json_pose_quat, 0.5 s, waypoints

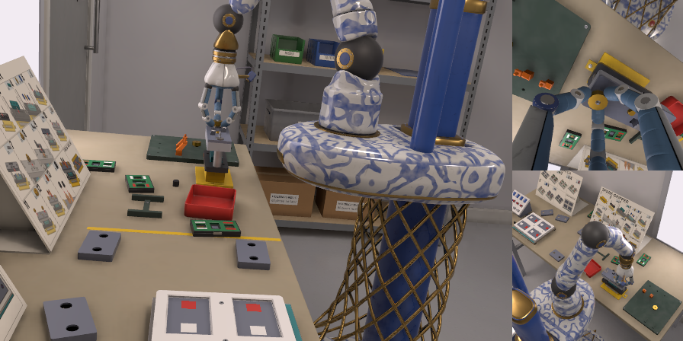R 353 -141 123, 0 0 -100, 7 100 0, 20, tips 0 -18 146, 15 9 146, -16 10 146. Base. Camera 570 1261 426, -22 -93 -29, -97 20 12
{"arm": {"position": [0.353, -0.141, 0.123], "rotation": [0.001, 0.037, 0.999, 0.000], "gripper": 0.020, "thumb": [0.000, -0.018, 0.146], "index": [0.015, 0.009, 0.146], "middle": [-0.016, 0.010, 0.146]}, "base": [0.000, 0.000, 0.000]}

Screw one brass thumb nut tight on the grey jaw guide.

{"arm": {"position": [0.353, -0.140, 0.123], "rotation": [-0.002, 0.558, 0.830, 0.002], "gripper": 0.006, "thumb": [0.000, -0.012, 0.144], "index": [0.008, 0.006, 0.143], "middle": [-0.010, 0.005, 0.143]}}
